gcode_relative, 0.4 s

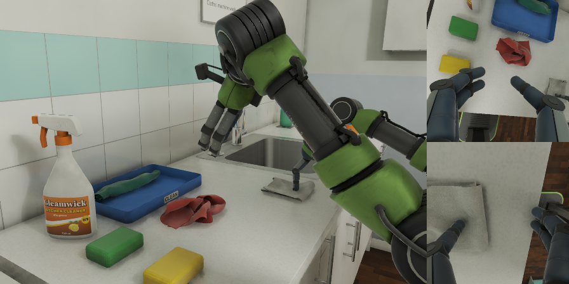R 522 -286 22, -6 -1 -100, -99 -10 6, 105, tips 0 -62 146, 12 60 147, -12 60 147. L 610 116 232, 45 -12 -88, 13 -97 20, 40, tips 0 29 146, 12 -28 146, -12 -28 147. Base. Camera 277 647 381, 53 -82 -24, -84 -54 1

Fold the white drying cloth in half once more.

T1 G91 G1 X-24.2 Y-0.8 Z-1.0 A0.2 B-1.2 C0.0 S102.1
T1 M100 (thumb) 0.0 2.4 -0.2
T1 M100 (index) 0.0 -2.5 0.1
T1 M100 (middle) 0.0 -2.5 0.1
T2 G91 G1 X0.0 Y0.0 Z0.0 A0.0 B0.0 C0.0 S40.0
